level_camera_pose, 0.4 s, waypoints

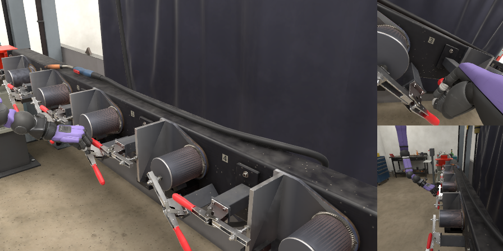R -371 576 1193, 31 88 35, 93 -36 9, 0, tips 15 40 122, 21 52 120, 4 51 121, -13 56 120, -28 57 108. Base. Camera 1436, 0 38 93, 100 0 0
R407644548531588535593464509000t500500500i500500500m500500500r500500500l500500500 B500500500

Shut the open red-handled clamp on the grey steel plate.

R409643548531589534593464510010t500501500i500511503m502517506
